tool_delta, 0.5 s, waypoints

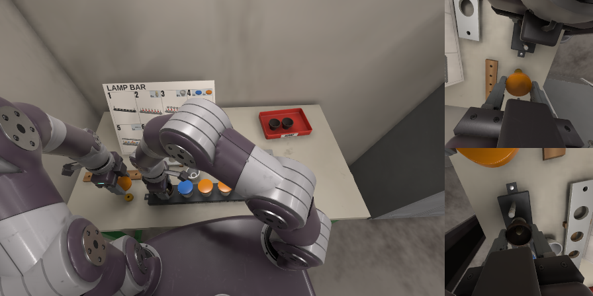R -203 665 270, -1 100 1, -5 -1 100, 51. L -332 604 265, 0 100 -1, 5 -1 -100, 52. Base. Camera 739, 0 83 56, 100 0 0

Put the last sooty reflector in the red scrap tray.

R490510450500500500490 L500500500500499499490 B500500500
